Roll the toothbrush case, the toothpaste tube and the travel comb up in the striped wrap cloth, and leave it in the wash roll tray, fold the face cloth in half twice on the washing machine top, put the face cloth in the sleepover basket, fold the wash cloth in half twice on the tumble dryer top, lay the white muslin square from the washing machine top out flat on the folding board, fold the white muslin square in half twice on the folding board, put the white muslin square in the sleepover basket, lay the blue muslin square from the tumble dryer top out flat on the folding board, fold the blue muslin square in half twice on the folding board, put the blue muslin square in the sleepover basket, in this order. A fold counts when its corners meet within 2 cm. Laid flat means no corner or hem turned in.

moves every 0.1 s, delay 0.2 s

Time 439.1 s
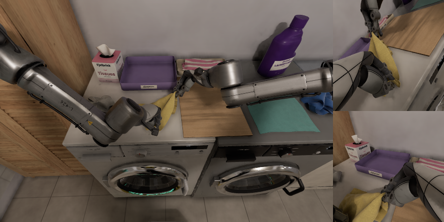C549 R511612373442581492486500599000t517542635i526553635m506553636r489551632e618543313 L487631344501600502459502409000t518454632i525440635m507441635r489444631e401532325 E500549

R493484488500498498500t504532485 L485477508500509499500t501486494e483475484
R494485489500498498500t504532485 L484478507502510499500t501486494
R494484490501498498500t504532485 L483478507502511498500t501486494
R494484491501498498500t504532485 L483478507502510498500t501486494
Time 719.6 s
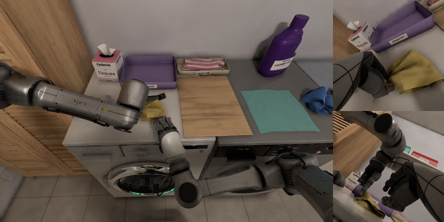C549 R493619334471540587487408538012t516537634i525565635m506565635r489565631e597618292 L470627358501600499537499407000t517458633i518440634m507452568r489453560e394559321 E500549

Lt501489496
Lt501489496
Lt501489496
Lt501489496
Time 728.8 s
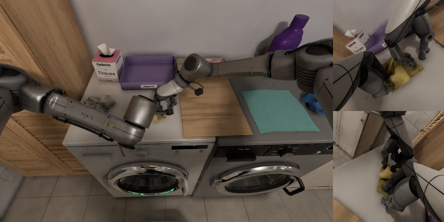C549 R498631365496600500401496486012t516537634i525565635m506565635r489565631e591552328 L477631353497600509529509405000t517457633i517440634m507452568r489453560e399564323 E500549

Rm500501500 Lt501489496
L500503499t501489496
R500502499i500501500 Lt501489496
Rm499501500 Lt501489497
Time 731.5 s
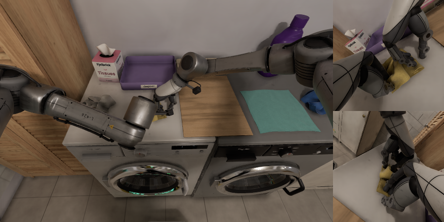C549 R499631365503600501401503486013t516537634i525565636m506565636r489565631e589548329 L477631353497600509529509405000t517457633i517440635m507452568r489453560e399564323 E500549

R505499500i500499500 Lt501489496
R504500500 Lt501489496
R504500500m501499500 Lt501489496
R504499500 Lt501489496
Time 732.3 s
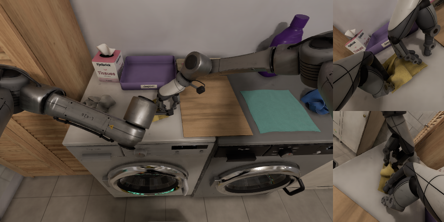C549 R502631365503600501401503486012t516537634i525565636m507565635r489565631e591548328 L477631353497600509529509405000t517457633i517440635m507452568r489453560e399564323 E500549

Lt501489496
Lt501489496
Rm499500500 L499503500t501490497i502511496
L499502501t500495499i501506498m500501505r500502504
L499502502t499503500i500498500m499501510r500503507
L499502503t499506501i499496501m499500507r500501506
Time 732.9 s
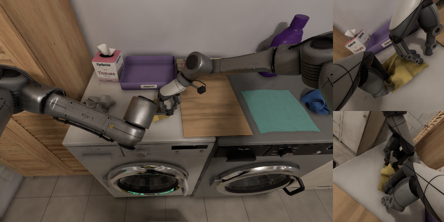C549 R503631365503600501401503486012t516537634i525565636m506565635r489565631e592548328 L477631354497600509529509405000t517457633i518440635m507452568r489453561e399564323 E500549

Ri500499499 L499502503t499508501i499494501m500500503r500501506
L498502502t499509501i499493501m500500502r500501505
L498502502t499508501i499493501
L498502502t498510501i499491500m500500502
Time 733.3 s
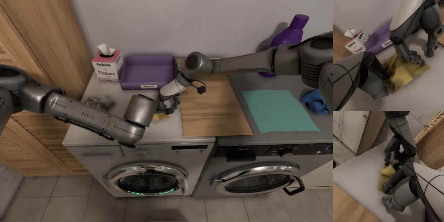C549 R503631365503600501401503486012t516537634i525564635m506565635r489565631e592548328 L477631355498600509529509405000t517461634i517437635m507453577r490456569e399564323 E500549

Ri500501501 L498502502t498509501i499493500m500500502
L498502502t498512501i499491500
L498502502499499500500i499494500
L498502502t498513501i500497500
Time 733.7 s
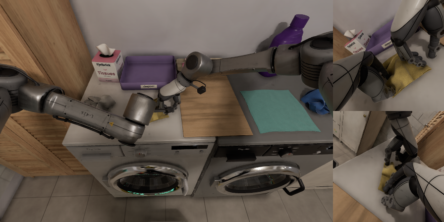C549 R503631365503600501401503486012t516537634i525564635m506565635r489565631e592548328 L476631356498600509529509405010t516467634i516428635m507453580r490457571e398563323 E500549

Lt498513500
L499502501t498513500i500499500
L499502502t498513500i500497500
L498502502
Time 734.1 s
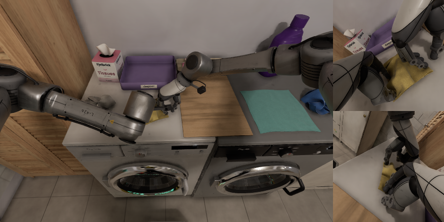C549 R503631365503600501401503486012t516537634i525565636m506565635r489565631e592548328 L476631357498600507529508405021t514476633i516424635m507453580r490457571e398563323 E500549

L498502501t498511500i500495500
L498502501
L498502501t499507501
Ri500500499 Lt499504501
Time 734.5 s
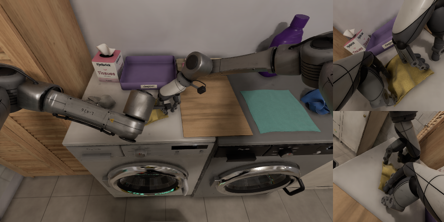C549 R503631365503600501401503486012t516537634i525565636m506565635r489565631e592548328 L476631358498600507529508405031t513484633i516420635m507453580r490457571e398563323 E500549

Lt500497501i500504500
L499503499t501489500i501509499m500500498r500499498
Lt501484499i501513498m500500496r500500497
Ri500500501 Lt501484498i501511498r500500497
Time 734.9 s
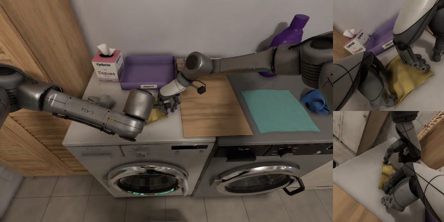C549 R503631365503600501401503486012t516537634i525565635m506565635r489565631e592548328 L475631359498600507530507405032t513485634i516421635m507453580r490457571e398563323 E500549

Lt500491499i500506499m500500497r500500497
Lt500498500i500501500m500500497r500500497
L499501499500500500500t499501501i499499501m500500497r500500497
Lt499501501
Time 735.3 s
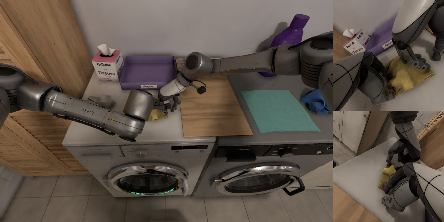C549 R503631365503600501401503486012t516537634i525565636m506565635r489565631e592548328 L475631359498600507529507405011t515470633i517432633m507453575r489456567e398563322 E500549

L499502500t499505501i500495501m500500501r500500501
L499502501t499504501i500495501m500501504r500500504
L499502501499500500500t498508501i499490501m500502505r500500506
L499502501t499505501i499495501m500501504
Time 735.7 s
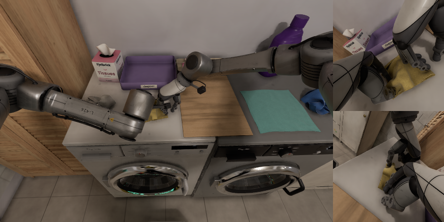C549 R503631365503600501401503486012t516537634i525565636m506565635r489565631e592548328 L475631359498600507529507405013t515470633i517429635m507453574r490457566e398563322 E500549

L499502501t498509501i499492500
Ri500500499 L498502501499500500500t499507501i500497500m500499502
L498502501t498511501i499494500
L498502501t498514500i500491500
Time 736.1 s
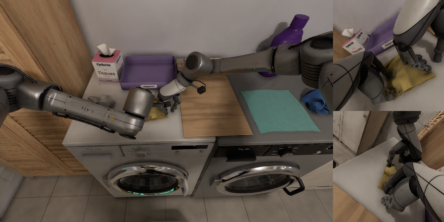C549 R503631365503600501401503486012t516537634i525565636m506565635r489565631e592548328 L475631360498600506529506405020t515474634i516421635m507454579r490457571e398562322 E500549

Lt497518500i500487500
Ri500500501 Lt497518499i500487499
Lt498515499i500493500
Li500501500
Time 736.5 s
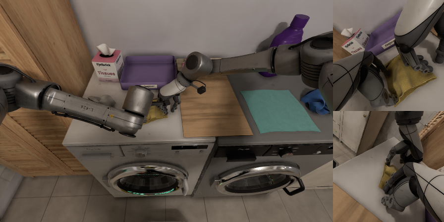C549 R503631365503600501401503486012t516537634i525565635m506565635r489565631e592548328 L475631360499600505529505405039t513486634i516410635m507453580r490457571e397562322 E500549

Lt500495501i500506501
Lt501485500i501511500m500500497r500500497
Lt501479499i501514499
Lt501482499i501512499m500500496r500500497
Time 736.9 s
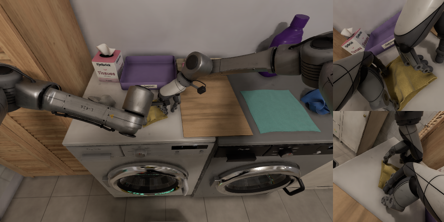C549 R503631365503600501401503486012t516537634i525565636m506565635r489565631e592548328 L475631360499600504529505405047t511494634i516410636m507453580r490457571e397562322 E500549

Lt501488499i501508499m500500497r500500497
L500502499t500495500i500503500m500500497r500500497
L500502499t500498500m500500497r500500497
R500499499 Lm500500497r500499497
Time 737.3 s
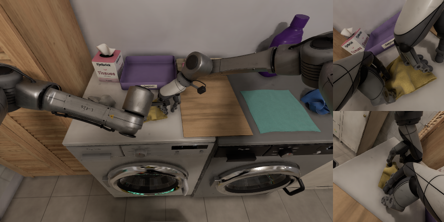C549 R503631365503600501401503486012t516537634i525565636m506565635r489565631e592548328 L475631360499600504529505405020t515475633i517424634m507453575r490456567e397562322 E500549

R500496499500500501500 Lt499500501m500499498
R501491499500500503500 Li499499500m500499501r500499501
R499491498500500503500 L500503499t499501501m500500503r500500503
R494495496 L500503499m500500503
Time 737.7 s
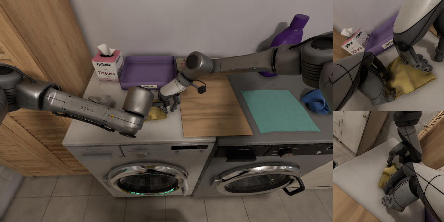C549 R503630365502600501401502486012t516537634i525565636m506565635r489565631e592548328 L475631360499600505529505405019t515474633i517424635m507453572r490456564e397562322 E500549

R489499495 Lm500500503r500501503
R488500495 L499502500m500500503
R490502496 Lr500500502
R495505497500500499500 Li500499501
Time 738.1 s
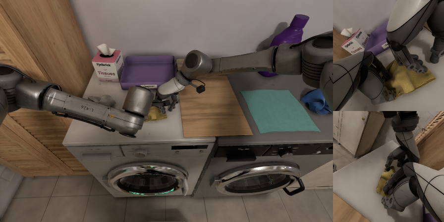C549 R500628364500600500401500486012t516537634i525565636m506565635r489565631e592547328 L475631360499600504529505405019t515473633i516423635m507453576r490456567e397562322 E500549

R498506498500500498500 Lm500500501r500500501
R499503499 Lr500500501
Li500501500m500500501
hold
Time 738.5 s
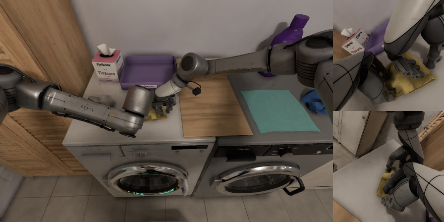C549 R498630363501600500401502486012t516537634i525565636m506565635r489565631e589547329 L475631360499600505529505405020t515474634i516422636m507453578r490456569e397562322 E500549

Lr500500501
hold
R500500499
Lm500500501
hold
R501500499
R503500499
R505500500
R506500500
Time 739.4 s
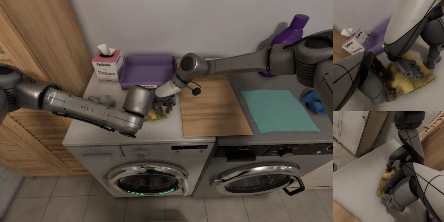C549 R498631363501600500401502486012t516537634i525564636m506565635r489565631e589548329 L475631360499600505529505405020t515474634i516422636m507453579r490456570e397562322 E500549

R505500500
R505499500i500500499
R505499501
R506500501
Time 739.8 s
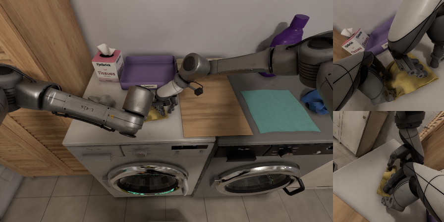C549 R500631363501600500401501486012t516537634i525565636m506565635r489565631e591548328 L475631361499600505529505405020t515474634i516422636m507453579r490456570e397562322 E500549

R506500500
R505499500i500500501
R503499500
hold
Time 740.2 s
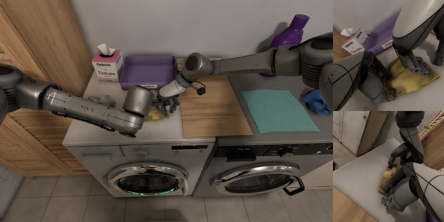C549 R502631364501600500401501486012t516537634i525565635m506565635r489565631e592548328 L475631360499600505529505405020t515474634i516422636m507453579r490456570e397562322 E500549

R501500499
hold
hold
hold
Lt499502501i500499500
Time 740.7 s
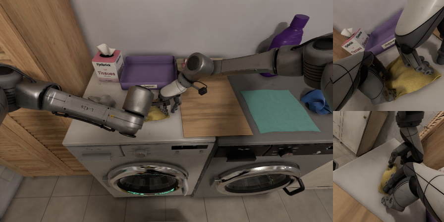C549 R503631364501600500401502486012t516537634i525565636m506565635r489565631e593548327 L475631360499600505529505405020t515474634i516422636m507453579r490456570e397562322 E500549

L499502500500500500500t499508501i500494500
L499502501t499505501i500498500m499500501r500500501
Ri500500499 L499503501499500500500t499508500i500495500
L499503501t499505500i500499500m500500501
Lt499509500i500496500
L499502500t499506501i500499500
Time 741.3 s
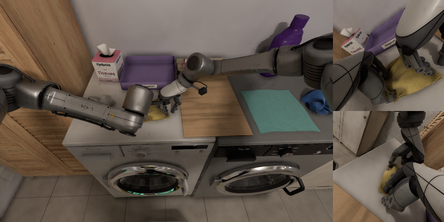C549 R503631364501600500401502486012t516537634i525565635m506565635r489565631e593548327 L475631361499600504529504404025t514477634i516418636m506453580r489456571e397562322 E500549

L498502501500500500500t498510500i500496500
Lt498513500i500492500
Lt497517499i500487499
Lt497519499i500484499
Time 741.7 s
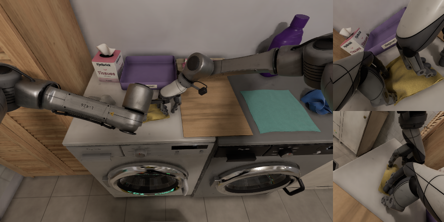C549 R503631364501600500401502486012t516537634i525565635m506565635r489565631e593548327 L474631362499600503529503404031t513482634i516416636m507453580r489456571e397562322 E500549

Lt497517498i500486499
Li500490499
Lt499506499
Lt500494501i500507501
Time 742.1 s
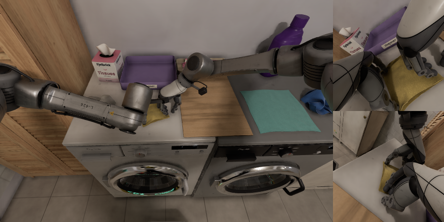C549 R503631364501600500401502486012t516537634i525565635m506565635r489565631e593548327 L474631362499600503529503404059t510501633i516399635m507453580r489456571e397562322 E500549

Ri500499501 Lt501484503i500516502m500500497r500500497
Lt501479502i501520501
Lt501481501i501515500m500500496r500500497
Lt501486500m500500497r500500497
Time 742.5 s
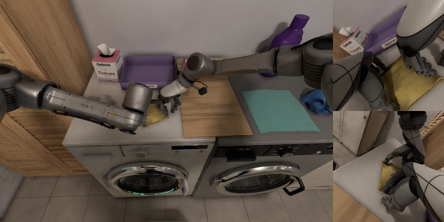C549 R503631364501600500401502486012t516537634i525565635m506565635r489565631e593548327 L474631362499600503529503404059t510502633i516402635m507453580r489456571e397562322 E500549

L500503500t501490499i500505499m500500497r500500497
Lt501492499i500504499m500500497r500500497
L499502499t500494500m500500497r500500497
Lt500496500r500499498
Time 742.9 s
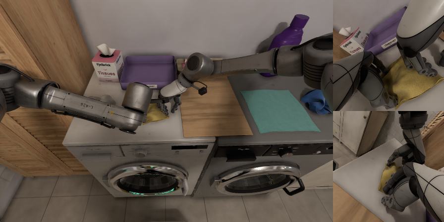C549 R503631364501600500401502486012t516537634i525564636m506565635r489565631e593548327 L474631362499600502529502404036t512487634i517417635m507453575r490456566e397562322 E500549

Ri500501499 Lt500497500r500499500
Lt500498500i499500501m500500501r500500502
R501495499500501501500 L500499500t500499500i499499501m500500502
R503486499500503503500 L500495500t499504500i499493501m500500504r500501504
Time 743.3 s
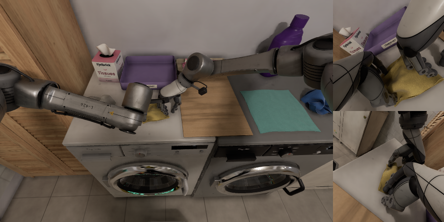C549 R503631364501600500401501486012t516537634i525564636m506565635r489565631e593548327 L474631362499600502529503404030t513483634i517420635m507453572r490455564e396562322 E500549

R507481499500506506500 L500490499t500502500i500495500m500500506r500501505
R511482498500509508500 L500485498t499505500i500492500m500500506r500501505
R514488496500511509500 L499484497500502500500t500500501i500498500
R515493493500512509500 L495487495500504500500t500500501
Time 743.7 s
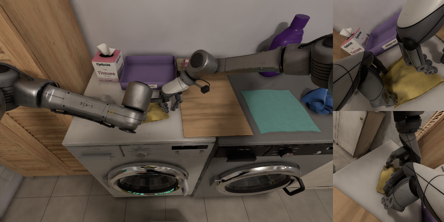C549 R504626364497600500401497490012t516537634i525565635m506565635r489565631e597546325 L474629362499600503529503404035t513485634i516415636m507453576r490456568e397561322 E500549

R516497492501513508500 L489491492500507500500t500498500i500501500
R515498491501514507500 L484494490500509500500t500493499i500506499m500500499r500500499
R515499491501514507500 L482496488499511500500t500501500i500501500m499500500r500500501e475489485
R515499491501513507500 L481498487499512500500t500499500i500503500e472488482
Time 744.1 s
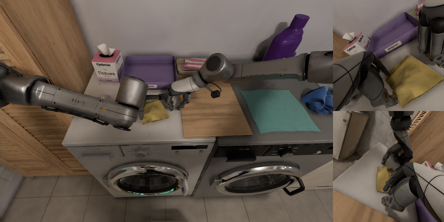C549 R510623362485599503401485508012t516537634i525565635m506565635r489565631e610547318 L472624360499600503524503403037t513485635i516412636m507453580r490457571e392557320 E500549

R516498491501513507500 L482498487499512499500t500498500i500505500m500500501r500500501
R516498491501513507500 L482498487500512499500t500497500i500505500
R512499492501510505500 L485498489500509500500t501496500i500504500
Lt501496500i500502500
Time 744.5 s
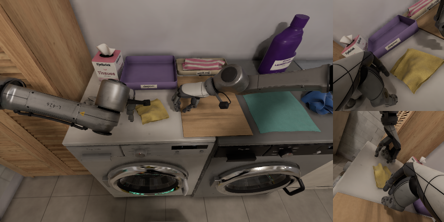C549 R516622359476597508407475527012t516537634i525565635m506565635r489565631e621548310 L464623356500600502507502400032t513483634i516417635m506453580r490457572e381553313 E500549

R501500498500501501500 Lt500499500i500502500
L500500500t500495499i500507499m500500498r500500498
Lt500499500i500501500m500499500r500500499
L499497499503500500500t500496499i500503499m500500499
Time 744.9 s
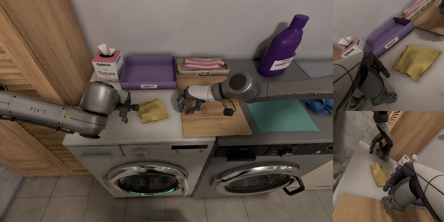C549 R519622358472595511411470535012t516537634i525565635m506565635r489565631e626549306 L461623353500600502499502400026t514479634i516421635m507453580r490457572e376552309 E500549

L498495501510501499500t500499500i500499500m500500501r500500501
L497493502515501499500
L497493502516500500500t500497500i500503500m500499500r500499500
L497493502516500500500t500500501i500499500m500500501e496513495
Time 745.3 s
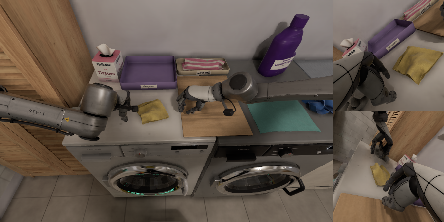C549 R519622357472595511411470535012t516537634i525565635m506565635r489565631e626549306 L460622354500600508499508400021t514475634i517424635m507453579r490457571e374553307 E500549

L497493502517500500500t501497500i500502500e496513495
L496494502517500499500t501496500i500503500e497515494
L497494502517500499500t501495500i500503500r500501501
L497495502517501500500i500503500
